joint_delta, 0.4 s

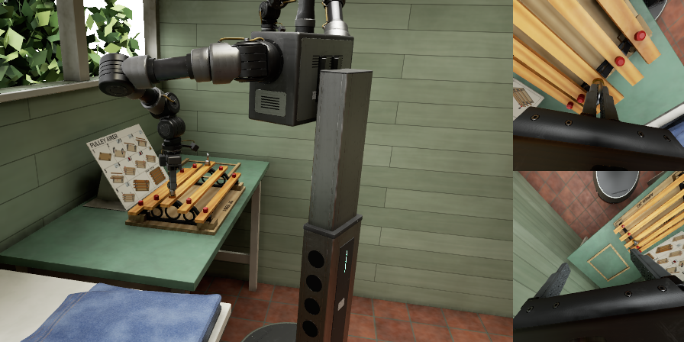R joints -22 146 38 117 -63 45 159, 428 -318 562, 0 0 -100, 0 100 0, 110. L joints 83 41 -119 121 -62 -21 -137, 385 276 143, 1 0 -100, -84 54 -1, 8. Torso joints 936. Base. Camera -703 1210 642, 58 -76 -30, -79 -62 3

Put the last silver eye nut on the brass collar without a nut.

R499503501497500502500500 L506500489497511503403492 B500500500
